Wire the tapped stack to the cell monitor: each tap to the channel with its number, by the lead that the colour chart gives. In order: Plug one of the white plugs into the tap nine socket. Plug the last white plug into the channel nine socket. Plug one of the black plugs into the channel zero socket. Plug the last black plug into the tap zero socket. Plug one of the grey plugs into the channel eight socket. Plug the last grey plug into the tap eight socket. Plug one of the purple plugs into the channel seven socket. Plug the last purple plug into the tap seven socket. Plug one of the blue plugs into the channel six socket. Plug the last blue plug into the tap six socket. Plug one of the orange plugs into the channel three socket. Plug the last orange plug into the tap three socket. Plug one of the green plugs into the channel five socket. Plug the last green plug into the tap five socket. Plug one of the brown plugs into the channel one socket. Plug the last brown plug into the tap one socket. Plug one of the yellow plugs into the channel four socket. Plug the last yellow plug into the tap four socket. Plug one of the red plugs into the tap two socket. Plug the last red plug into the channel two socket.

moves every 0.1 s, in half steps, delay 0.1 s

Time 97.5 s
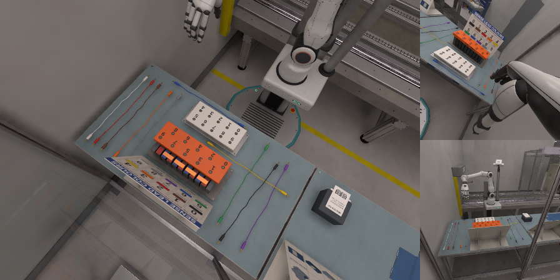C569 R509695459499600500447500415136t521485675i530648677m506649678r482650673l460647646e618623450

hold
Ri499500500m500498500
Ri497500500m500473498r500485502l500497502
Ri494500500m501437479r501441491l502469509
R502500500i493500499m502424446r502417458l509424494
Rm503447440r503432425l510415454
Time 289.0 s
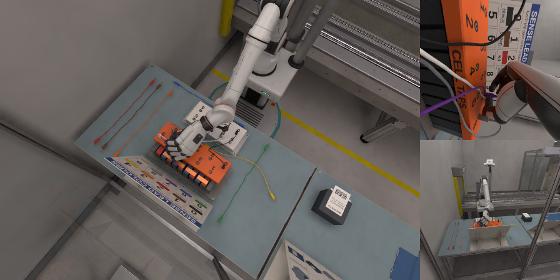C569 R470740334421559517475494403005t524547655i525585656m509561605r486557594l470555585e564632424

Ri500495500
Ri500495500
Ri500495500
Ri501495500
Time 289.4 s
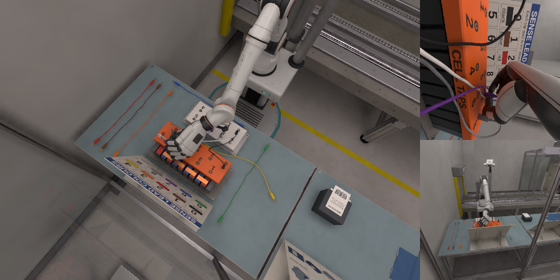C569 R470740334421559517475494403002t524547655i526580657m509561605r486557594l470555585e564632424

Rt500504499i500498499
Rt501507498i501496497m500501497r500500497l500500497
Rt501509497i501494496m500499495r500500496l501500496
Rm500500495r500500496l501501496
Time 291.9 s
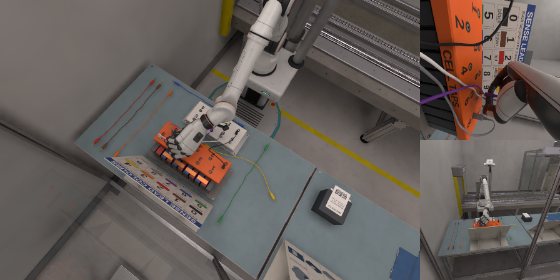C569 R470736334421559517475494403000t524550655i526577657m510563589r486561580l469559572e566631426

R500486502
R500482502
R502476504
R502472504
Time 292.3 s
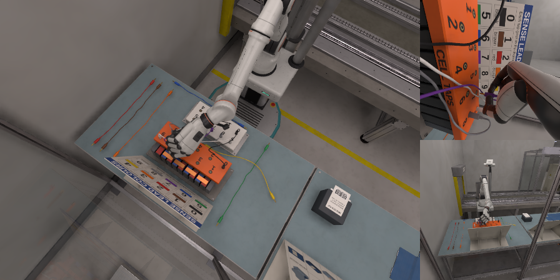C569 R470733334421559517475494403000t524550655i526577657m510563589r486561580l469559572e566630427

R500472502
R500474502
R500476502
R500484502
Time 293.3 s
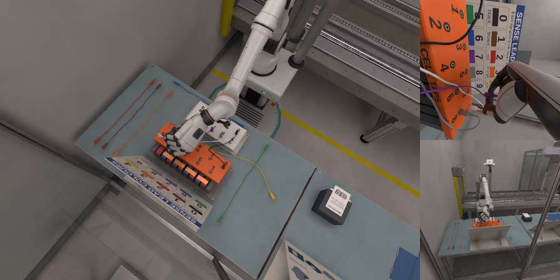C569 R470726334421559517475494403000t524550655i526577657m510563589r486561580l469559572e569628431

R500466494
R502466492
R504466484
R502470478
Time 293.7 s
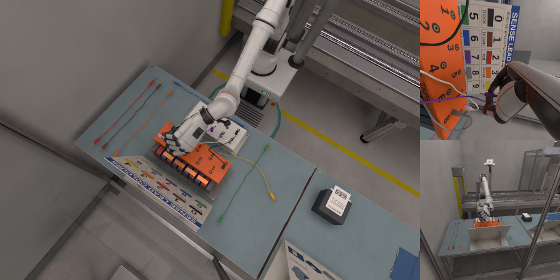C569 R470721332421559517475494403000t524550655i526577657m510563589r486561580l469559572e569628432

R502484474
R502498472
R500512476
R498522482
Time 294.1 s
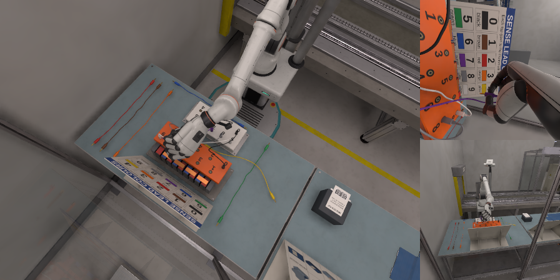C569 R470717327421559517475494403000t524550655i526577657m510563589r486561580l469559572e569629430

R498528488
R500532496
R500532504
R498528508
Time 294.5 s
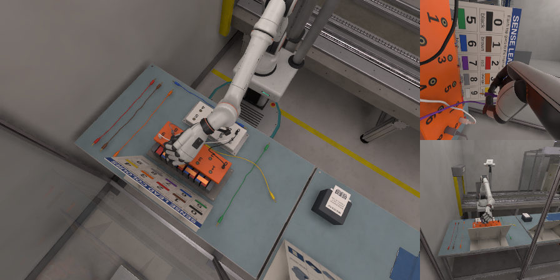C569 R470724323421559517475494403000t524550655i526577657m510563589r486561580l469559572e566631424

R498520512
R498514518
R500508524
R498504526
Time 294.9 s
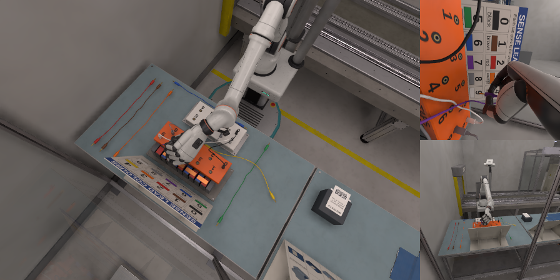C569 R469729325421559517475494403000t524550655i526577657m510563589r486561580l469559572e566632424

R498500524
R500500520
R500498512
R500498506
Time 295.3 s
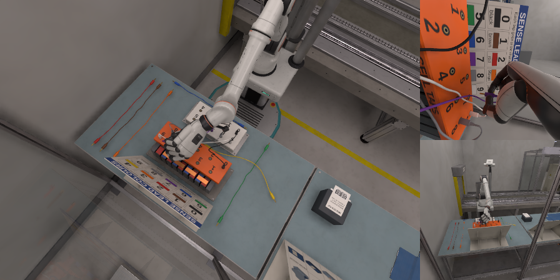C569 R469730330421559517475494403000t524550655i526577657m510563589r486561580l469559572e567630427

hold
hold
R500506504498500498500
R500516508
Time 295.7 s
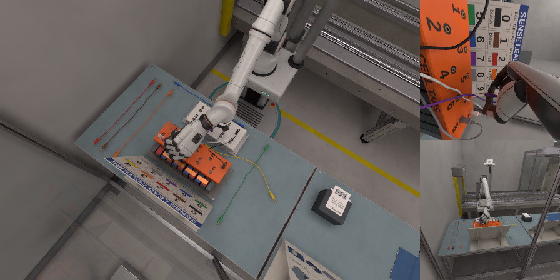C569 R469730330421559517475494403000t524550655i526577657m510563589r486561580l469559572e567630427

R500520508496500498500
R500518506496500498500
R502516508
R502512512
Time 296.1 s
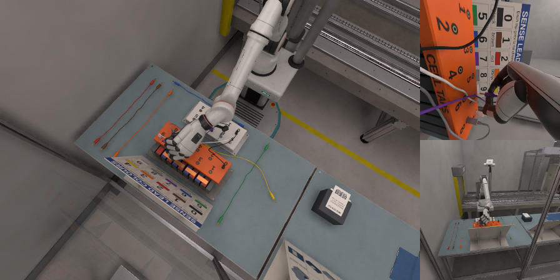C569 R469734331422561515475492403000t524550655i526577657m510563589r486561580l469559572e566631426

R502504516
R502500518
R504500518
R504500516
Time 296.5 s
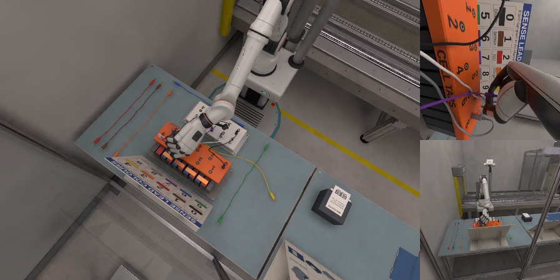C569 R470736334422561515475492403000t524550655i526577657m510563589r486561580l469559572e566630427

R502498514
R502498512
R502498504
R500496496
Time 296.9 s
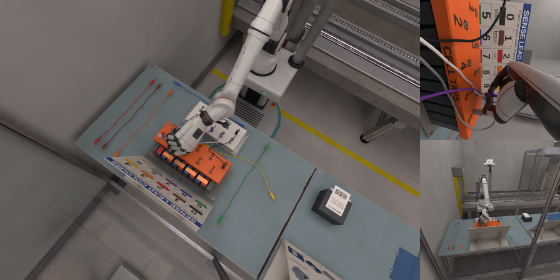C569 R470736336422561515475492403000t524550655i526577657m510563589r486561580l469559572e566630429

R498496492
R498496492
R500496496
hold
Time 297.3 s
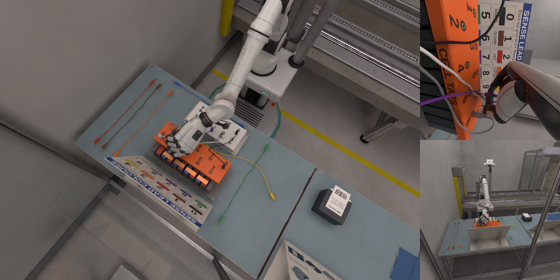C569 R470735335422561515475492403000t524550655i526577657m510563589r486561580l469559572e566630428

hold
R500498500
R500500498498500502500
R502502498
R502504500498500502500
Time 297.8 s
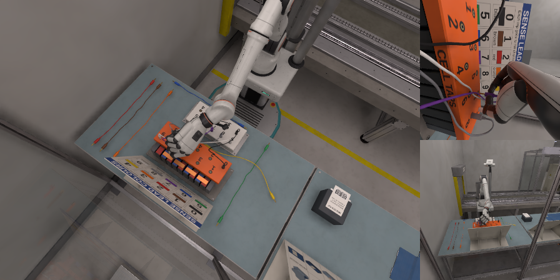C569 R470735334422561515475491404000t524550655i526577657m510563589r486561580l469559572e566630427

R500506500
R500508502
R500508502
R502510504
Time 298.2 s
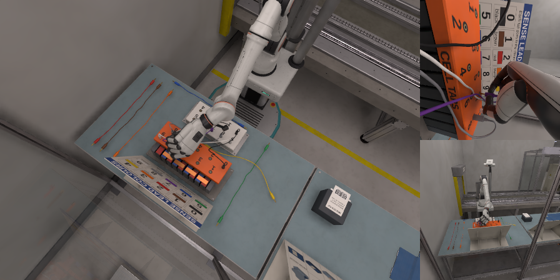C569 R470737333421560514475490404000t523550654i526577657m510563589r486561580l469559572e565631426

hold
hold
hold
hold
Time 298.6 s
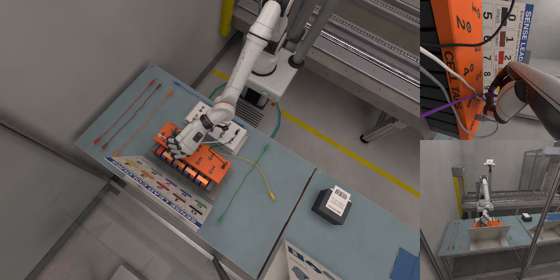C569 R470738334421560515475491404000t523550654i526577657m510563589r486561580l469559572e565631426

R500506502
R502512502
R502516502
R502520504
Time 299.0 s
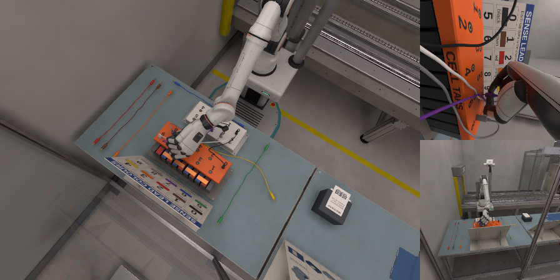C569 R470739334421560514475491404000t522550654i526577657m510563589r486561580l469559572e565631425

R502520504
R502524504
R502528504
R502532504
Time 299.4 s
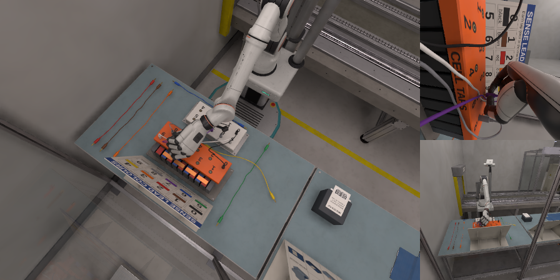C569 R470740334421560514475490404000t520550654i526577656m510563589r486561580l469559572e564632424

R502530504
R502528504
hold
hold
R502512504t508516494i503486492m500500501l500500501
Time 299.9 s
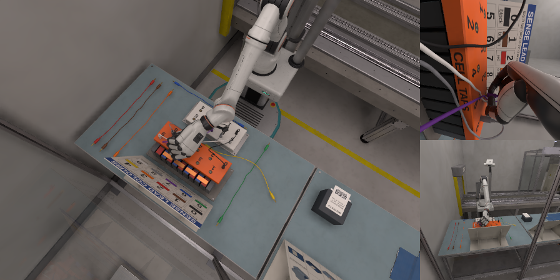C569 R470741334421560514475489404000t518551653i526576656m510563589r486561580l469559572e564632424

R502502504t507506498i501497497m499499506r499500504l501498503
R500502504t505496501i499509500m499499508r500496507l501497508
Rt504492501i497514500m500497512r500498507l501498506
R502502500t503491501i497514500m500497507
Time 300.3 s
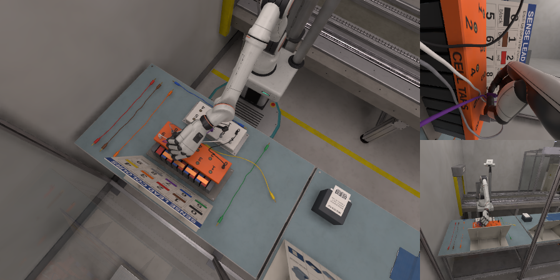C569 R470741334422560514475491404005t523547654i526585656m509561598r486558587l469556579e564632424

Rt503493501i499507501m500499505r500500503l500500502
Ri500501500m500501503r500500503l500500502
Rt502498500m500502503r500500503l500500502
Rt501499500i500499500r500500503l501500502
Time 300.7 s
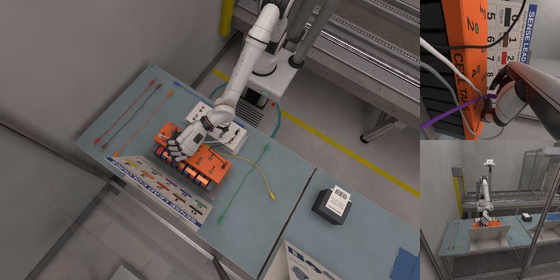C569 R470741334421560515475491404015t525540655i525592656m509561604r486558590l469556582e564632424

Rl501500502
Rt500501500r500499502l501500502
Rl500499502
R502498504t500501500r500499501
R502490504t500501500
R500480504t500501500
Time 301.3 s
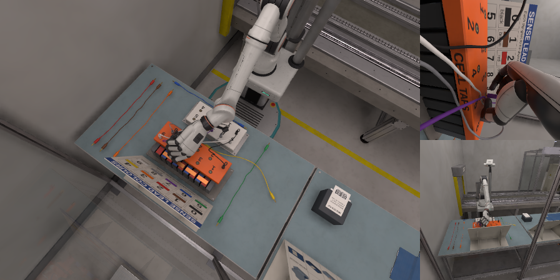C569 R470741334421560515475491404014t525541655i525591657m509561605r486557593l469555585e564632424

R500472504
R500470504t499501500
R500474504
R500482504
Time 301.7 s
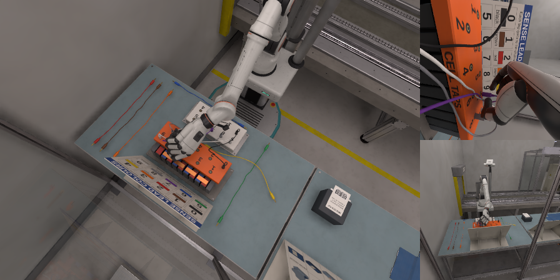C569 R470736334421560514475491404013t525542655i525591657m509561605r486557594l469555585e566630427

hold
hold
R500498502
hold
Rt500502500i500497500
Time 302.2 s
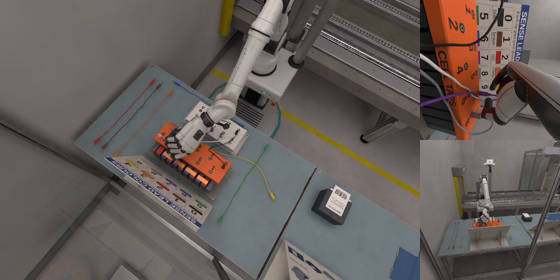C569 R470734334421560515475491404013t524542655i525591657m509561605r486557594l469555585e566630428

Rt500504500i500495500
Rt500504500i500495500
Rt500503500i501495500
Rt500502500i501495500
Rt500502500i501495500
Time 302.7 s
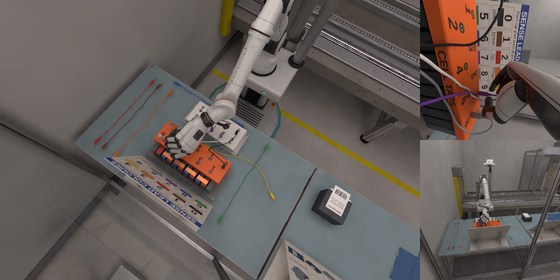C569 R470734334421560515475491404006t524546655i525586657m509561605r486557594l469555585e566630428

Rt500503500i500495500
Rt500504500i500495500
Rt500504500i500495500
Rt500504500i501494500
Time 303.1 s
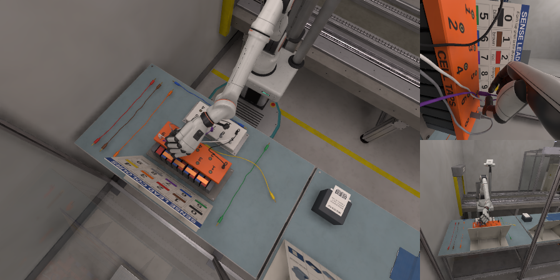C569 R470734334421560515475491404000t524549655i526580657m509561605r486557594l469555585e566630428

Rt500504500
Rt500500499i500499499
Rt501506496i501493495m500500498r500500498l501501498
Rt502513493i503487492m500500496r500500496l501501496
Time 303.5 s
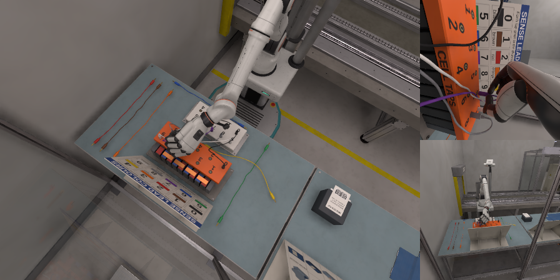C569 R470734334421560515475491404000t524552655i526577658m509561605r486557594l469555585e566630428

Rt503518491i504483490m500500495r500500496
Rt502515493i502486492m500500495r500500496l501501496
Rt502513494i502487493m500500496r500500496l501501496
Rt501510496i502490495m500500496r500501496
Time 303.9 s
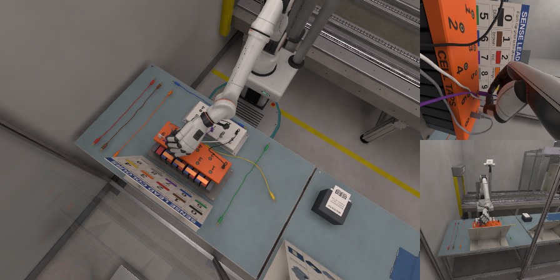C569 R470734334421560515475491404000t524552655i526576657m509562599r486557589l470556580e566630428

Rt501509496i502491495m500500496r500501496l500501497
Rt501512495i501488493m500500496r500501496l500501497
R500504502t501509496i501490495m500500496r500501496l500501497
R500506502m500501496r499501496l500501497
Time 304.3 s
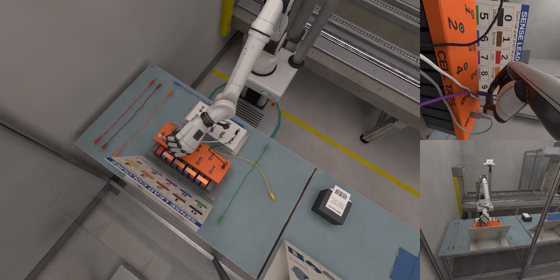C569 R470734334421560515475491404000t524552655i526576658m509562593r486558583l470558575e566630428

R502510502t502510495i502489494m500501497r499501497
R502512504t503512494i503488493m500502498r499502498l500501498
R500514504t503514493i503486492
R500518504t503516492i503484490m500501499r500502499
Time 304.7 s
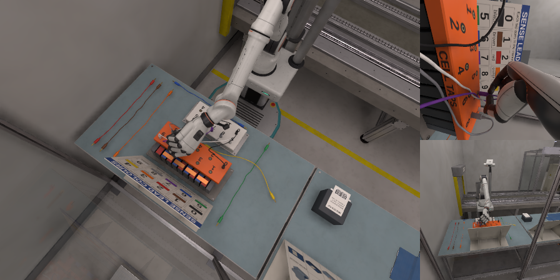C569 R470735334421560514475490404000t523552655i526576658m509563590r486559580l469559573e566630428

R502522504t503518491i502483489
R502524504t504519490i503481488
hold
hold
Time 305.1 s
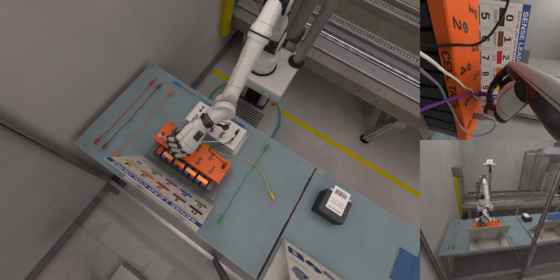C569 R470736334421560514475490404000t522552655i527576657m509564589r486561579l469559572e566631427

hold
R502508506t505517491i503484490m500500501r500500501l500500501
R502502506t504506496i501496495m500500503r500498506l500500504
R502502504t503494501i499510499m500499509r500497512l501497509
Rt501490499i497514499m500496513r500499508
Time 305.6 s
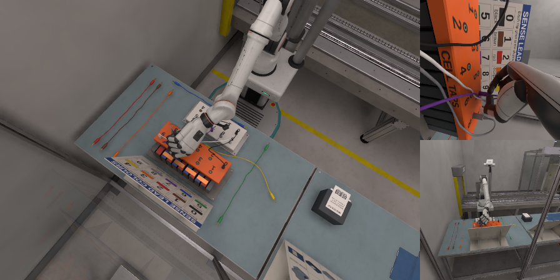C569 R470736334421560514475490404000t523552655i528577657m509564590r486560581l468559574e566630427

Rt501488500i497515501m500499507r500499503
R502496502t500494500i499507501m499500503r500500503l500500502
Rt500499500i500501500m499500503r500499504l500500502
Ri500499500m500500503r500500503l500500502
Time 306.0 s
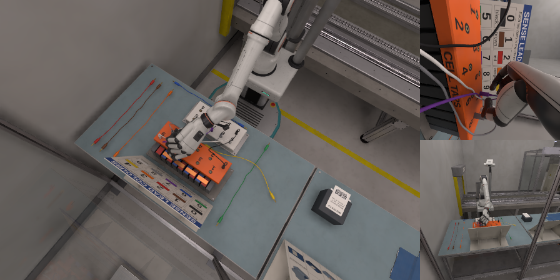C569 R471737334421560515475491404014t524542655i524592656m509562601r486558590l469556581e566630427

Rm500500503r500500502l501500502
Rm500501502r500500501l501499501
Rl501499501
hold
R502498502m500500501
R508494502
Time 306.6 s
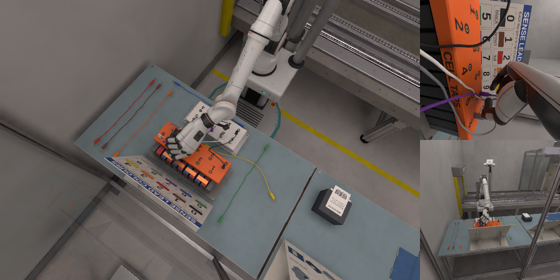C569 R471736334421560515475491404013t524542655i524591657m509562605r486557594l470556584e566630427

R516490500
R526484500
R536482502496504500500
R544482517484516504500
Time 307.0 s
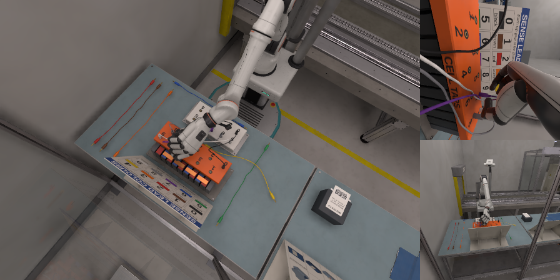C569 R474735334421560514475491404013t524542655i524591657m509561605r486557594l470555584e568629428

R544486535474528506500
R535492548468538508500
R519500556466542508500
R509508560466542508500
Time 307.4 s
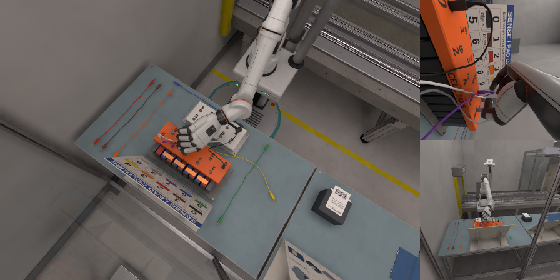C569 R483732340422561518459473413013t524542655i524591657m509561605r486557594l470555584e573628430

R505510560464542508500
R503510562464544508500
R501512562466544510500
R499512562466544510500
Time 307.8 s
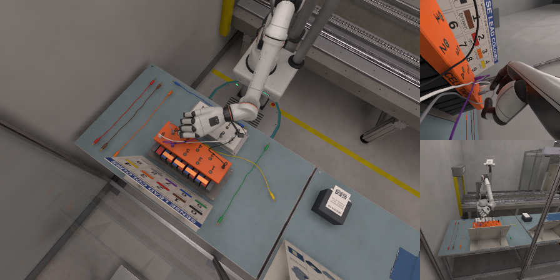C569 R485734353426563523438449440013t524542655i524591657m509561605r486557594l470555584e573629427

R497514562466544508500
R497512562466544508500
R497512562466546508500
R497512564466546508500
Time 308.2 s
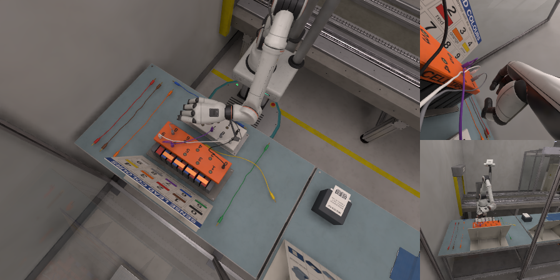C569 R485737367430567527428434478013t524542655i524591657m509561605r486557594l470555584e572632421

R495514564466546508500
R495514564466544510500
R495514564466544508500
R495514566464544508500
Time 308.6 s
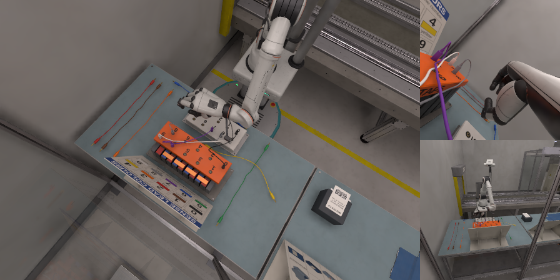C569 R485740380436571529432430520013t524542655i524591657m509561605r486557594l470555584e570634417

R493514566464544508500
R495516566464544508500
R495516566464544506500
R495514564464544506500
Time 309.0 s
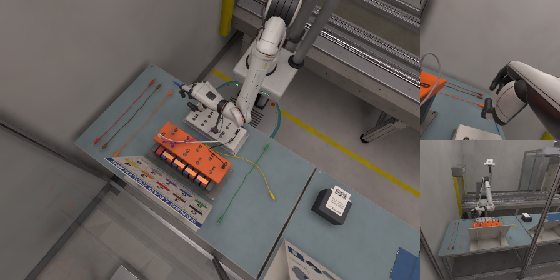C569 R485744394440575528448438558013t524542655i524591657m509561605r486557594l470555584e567634418

R493516566464544506500
R493516566464544508500
R495518568464544508500
R495518568464542506500
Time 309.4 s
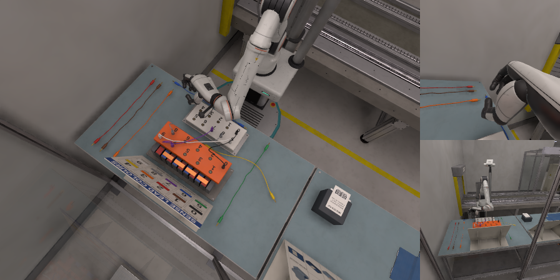C569 R484748407444580524474456586013t524542655i524591657m509561605r486557594l470555584e564633422

R495518566464542506500
R495522566464542506500
R495524562466540506500
R493528554470532506500
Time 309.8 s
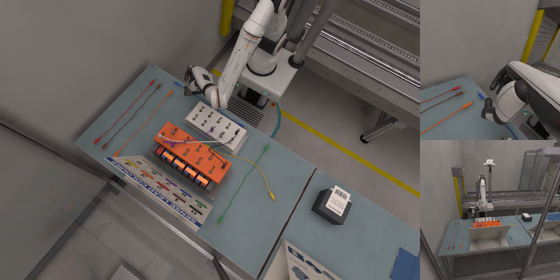C569 R483753421446583518505482598013t524542655i524591657m509561605r486557594l470555584e562630430

R491530542476526504500
R494530526488514500500
R496524512496506500500
R498514504
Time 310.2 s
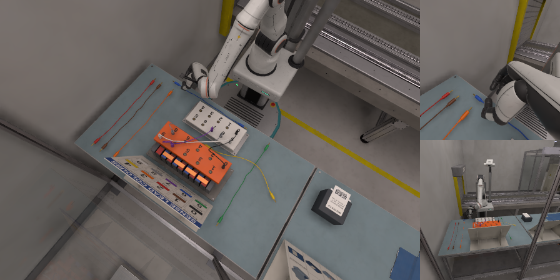C569 R481759430447584513524500597013t524542655i524591657m509561605r486557594l470555584e559630434

hold
hold
hold
R496502504
R488506506
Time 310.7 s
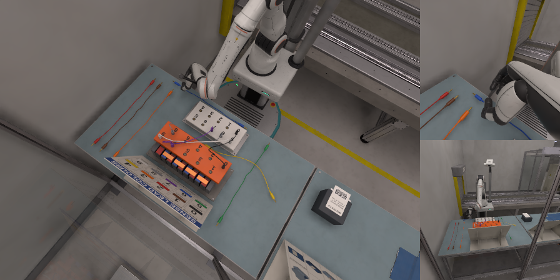C569 R481761430447584514525500597013t524542655i524591657m509561605r486557594l470555584e558630434

R476514510
R468522514500502500500
R464532516
R468540516500502500500
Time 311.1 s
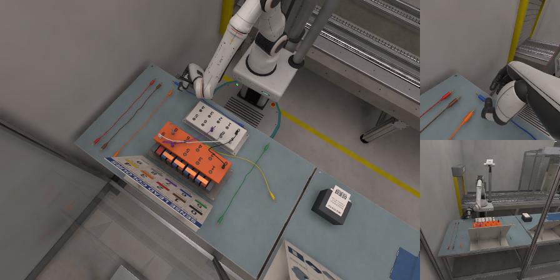C569 R476764432447584514525500597013t524542655i524591657m509561605r486557594l470555584e554632432

R478542510
R490536506
R498528502
R502518500
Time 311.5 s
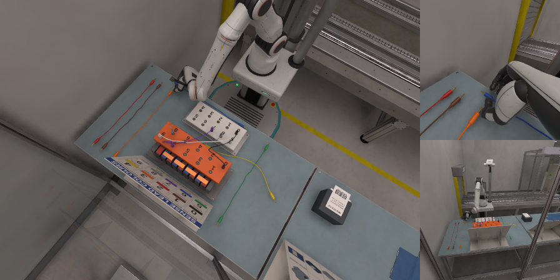C569 R470774435447584515527499596013t524542655i524591657m509561605r486557594l470555584e545638428

R502512500
R502510502
hold
hold
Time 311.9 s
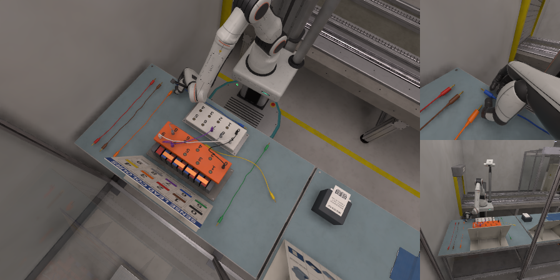C569 R470776434447584515526500596013t524542654i525591656m509561605r486557594l470555584e544639427

hold
R500500502i500499500
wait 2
Rt500504500i501495500
hold
Rt500504500i501495500
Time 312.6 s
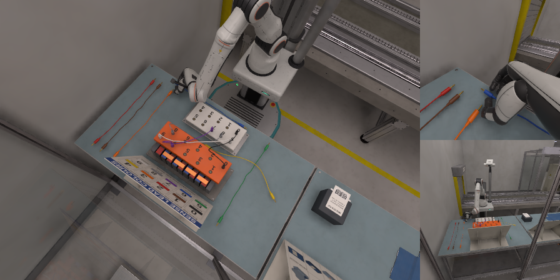C569 R470776434447584514526500597010t525544654i525588657m509562605r486557594l470555584e544639427

R502500502t499503500i500495500
Ri500495500
Rt499503500i500495500
Rt499504500i500495500
